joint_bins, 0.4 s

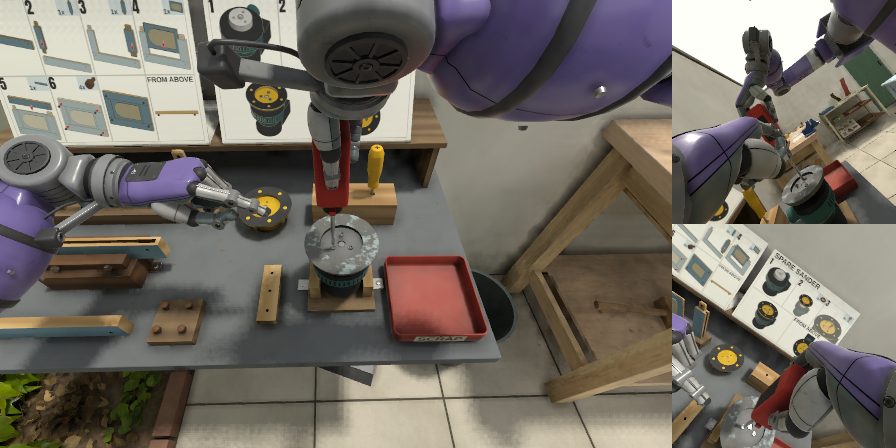R joints 115 25 -80 123 63 -100 92, 430 6 323, 0 1 -100, 100 2 0, 36, tips 15 22 124, 21 72 125, 4 73 125, -12 63 121. L joints 41 50 -17 103 125 -72 -70, 409 141 237, 1 -64 -77, -2 77 -64, 0, tips 33 -78 94, 29 -110 121, 5 -40 64, -10 -38 59. Torso joints 476. Base. Head 0 50. Camera 140 0 561, 64 0 -77, 0 -100 0

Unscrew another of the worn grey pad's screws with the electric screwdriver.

125 128 126 128 124 130 128 54 128 128 128 128 128 128 128 128 128 128 127 128 128 128 128 128 128 128 128 0 128 128 128 128 128 128 128 128 128 128 128 128 128 128 128 128 128 128
